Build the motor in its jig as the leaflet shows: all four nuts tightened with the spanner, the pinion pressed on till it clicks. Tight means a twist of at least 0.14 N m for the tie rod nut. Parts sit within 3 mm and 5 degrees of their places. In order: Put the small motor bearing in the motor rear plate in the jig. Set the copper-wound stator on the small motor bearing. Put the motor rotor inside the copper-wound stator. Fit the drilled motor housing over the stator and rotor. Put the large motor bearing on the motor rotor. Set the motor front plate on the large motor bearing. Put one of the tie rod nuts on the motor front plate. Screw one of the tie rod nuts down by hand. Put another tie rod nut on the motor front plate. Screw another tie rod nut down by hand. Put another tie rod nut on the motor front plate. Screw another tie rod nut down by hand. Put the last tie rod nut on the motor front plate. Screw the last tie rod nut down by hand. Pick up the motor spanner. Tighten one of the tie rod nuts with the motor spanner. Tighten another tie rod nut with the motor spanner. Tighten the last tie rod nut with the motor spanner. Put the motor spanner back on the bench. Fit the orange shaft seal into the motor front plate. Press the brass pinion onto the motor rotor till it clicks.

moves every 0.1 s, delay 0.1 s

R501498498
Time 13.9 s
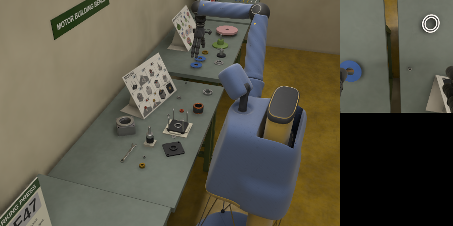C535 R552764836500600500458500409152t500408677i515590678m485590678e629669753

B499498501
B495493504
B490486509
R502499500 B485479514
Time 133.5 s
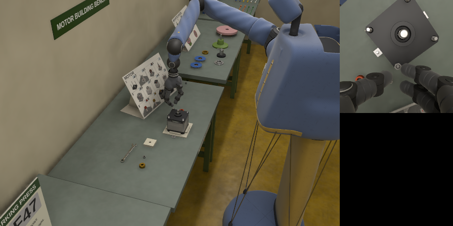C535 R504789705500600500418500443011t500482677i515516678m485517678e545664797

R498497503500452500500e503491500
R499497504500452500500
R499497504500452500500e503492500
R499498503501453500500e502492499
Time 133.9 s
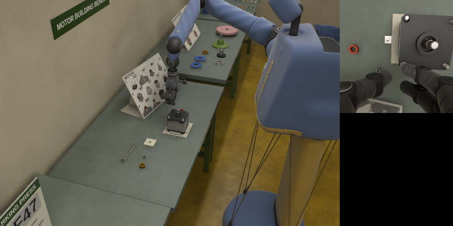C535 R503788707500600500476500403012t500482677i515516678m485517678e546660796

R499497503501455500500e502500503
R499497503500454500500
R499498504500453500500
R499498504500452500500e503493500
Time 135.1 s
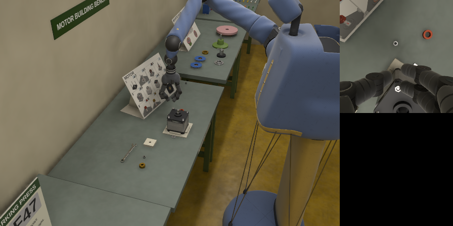C535 R501788713500600500596500529012t500482677i515516678m485517678e549650795

R494537515500462500500e496527508
R494539516500467501500e498537513
R495536514500471501500e499539513
R497531510500478501500
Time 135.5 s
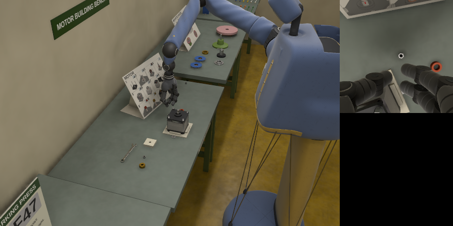C535 R498802719501600500566499575012t500482677i515516678m485517678e548660798

R499526506500485501500
R499520503501491501500
R500515500e498519503
R500508499e501517506
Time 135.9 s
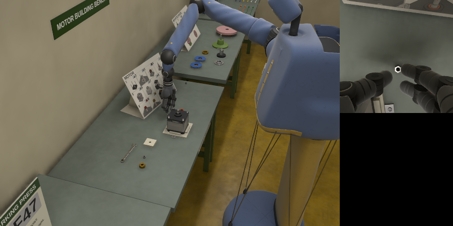C535 R497814723501600501545499589012t500482677i515516678m485517678e546669799

R501503500
hold
R502499498500500500500
hold
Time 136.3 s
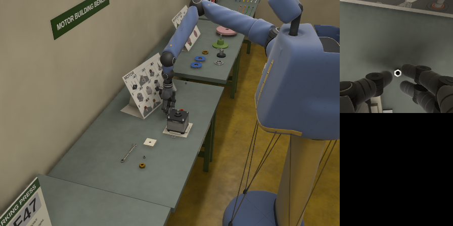C535 R497817723500600501545499589012t500482677i515516678m485517678e546673800

hold
R501503499e500509502
R501508499e501518505
R501511499e501521505
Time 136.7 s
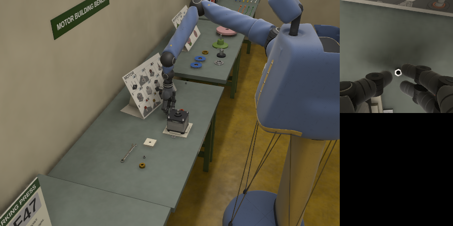C535 R497817723500600501545499589012t500482677i515516678m485517678e546674800

R501510499e502519506
R501507499
R501504499500500501500
R501502499
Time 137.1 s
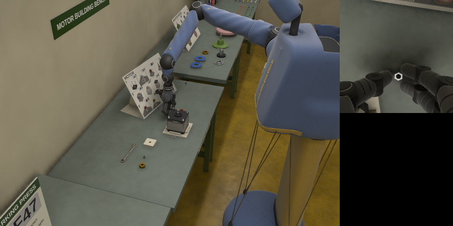C535 R497822723501600500545499589012t500482677i515516678m485517678e546681802

R501500499
hold
hold
Rt500504500i500496500m500496500
Rt500505500i500495500
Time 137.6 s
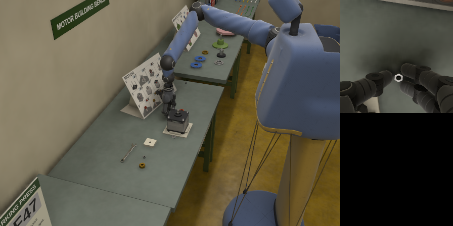C535 R497823723500600500545500589012t500482677i515516678m485517678e546682802

Rt500505500i500495500m500495500
Rt500505500i500495500m500495500
Rt500505500i500495500m500495500
R501499499t500500499i500495500m500499500
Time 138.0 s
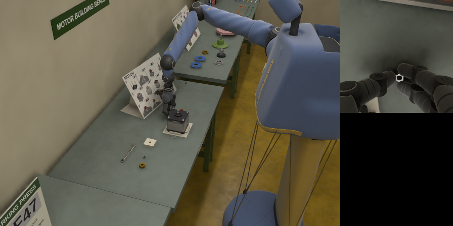C535 R497823723500600500545500589001t500488677i515511678m485511678e546682802

Rt500502499i500498499m500499499
hold
Rt500505499m500498499
Rt500504499
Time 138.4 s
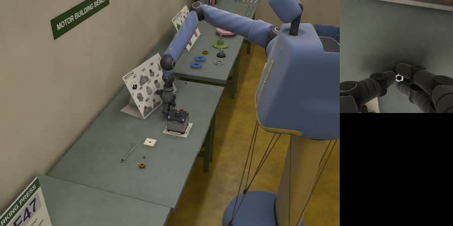C535 R497823723500600500545500589000t500488677i515510678m485511678e546682802

hold
hold
R501493499500499500500
R502487498500497500500
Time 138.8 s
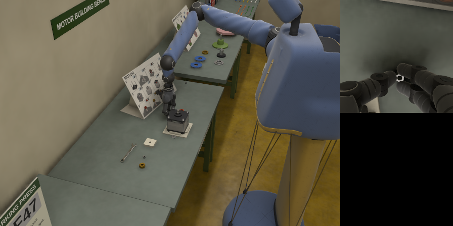C535 R497823723500600500545500590000t500489677i515510678m485511678e546682802

R504480496500493500500
R506475494500488500500
R507469493500483500500
R509465491501479500500
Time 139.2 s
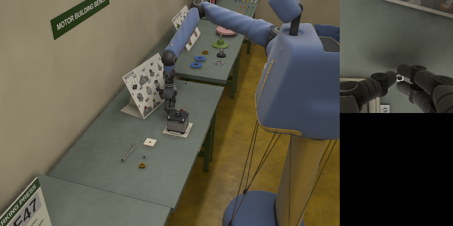C535 R498816722500600500535500594000t500489677i515510678m485511678e548677803

R512461489501474500500e504471497
R514459487500469499500e505469497
R515465486500464499500e504473496
R517474485500461499500e502479495
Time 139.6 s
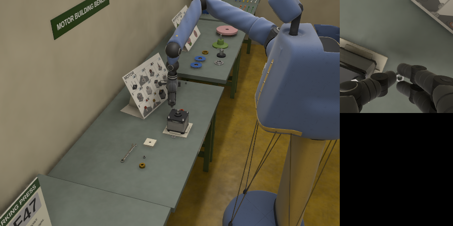C535 R504798717499600500491500600000t500489677i515510678m485511678e550665802

R517483484501461499500e499486494
R517488484500463500500e499488494
R521492482500466500500
R524493480500470500500
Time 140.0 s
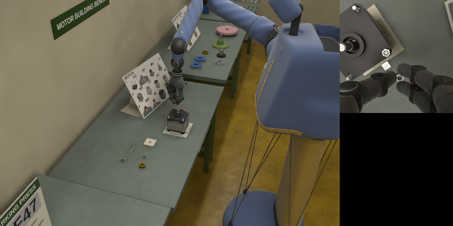C535 R511792711499600500439500579000t500489677i515510678m485511678e550656799

R525496479500478499500
R524498479500486499500
R521500481500492500500
R518501483500495500500
